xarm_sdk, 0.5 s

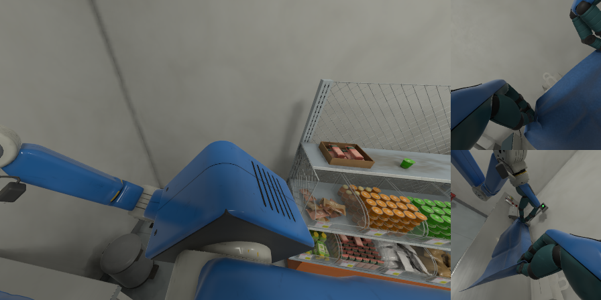R 525 -109 1242, 7 16 -98, 42 89 18, 0, tips 15 38 125, 20 49 125, 5 47 126. L 548 86 1244, 37 0 -93, -93 1 -37, 0, tips 13 -42 123, 20 -48 124, 3 -50 125. Base. Head -82 35. Camera 66 -93 1550, 11 -81 -58, -99 -14 0
right.set_servo_cartesian([524.7, -109.2, 1242.3, 169.9, 0.0, 154.9])
right.set_gripper_position(0)
right.move_thumb(14.5, 38.5, 125.0)
right.move_index(20.1, 49.3, 125.3)
right.move_middle(4.7, 47.2, 125.7)
left.set_servo_cartesian([548.2, 86.1, 1243.9, -158.1, 0.4, -90.4])
left.set_gripper_position(0)
left.move_thumb(13.2, -41.8, 123.5)
left.move_index(20.3, -48.3, 124.5)
left.move_middle(3.3, -50.3, 125.0)
base.move(0.0, 0.0, 0.0)
head.move(-82.1, 34.9)

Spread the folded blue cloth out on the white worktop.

right.set_servo_cartesian([524.5, -106.3, 1242.7, 170.0, 0.1, 154.9])
right.move_thumb(16.6, 57.8, 117.7)
right.move_index(19.5, 36.9, 120.5)
right.move_middle(4.9, 40.9, 122.3)
left.set_servo_cartesian([548.0, 89.1, 1243.7, -158.1, 0.2, -90.4])
left.set_gripper_position(4)
left.move_thumb(16.3, -56.0, 118.0)
left.move_index(19.5, -40.3, 121.1)
left.move_middle(4.0, -46.3, 123.2)
base.move(-0.1, 0.4, 0.0)
